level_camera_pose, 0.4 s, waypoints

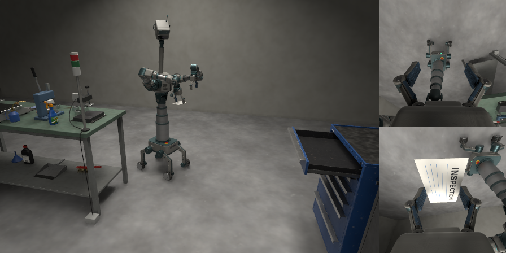R -90 614 2299, 16 96 25, -84 0 55, 75. L 46 540 2553, 0 100 0, -55 0 -84, 96. Base. Camera 776, 0 35 94, 100 -1 0
R478653825516596525416500555075 L512635888500600500445500416096 B500500500

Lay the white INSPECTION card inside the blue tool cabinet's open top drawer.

R478653825516596524416501555071 B606469521
